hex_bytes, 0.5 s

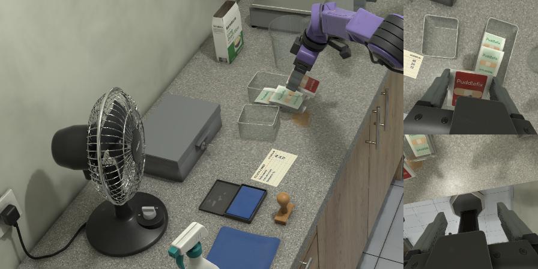R 307 971 1613, 0 100 0, 46 0 89, 94. L 100 1092 1497, -38 91 15, 37 0 93, 72. Camera 1229, -9 64 76, 99 15 0

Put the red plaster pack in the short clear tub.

800800800800800800000A975428E0870B94769448
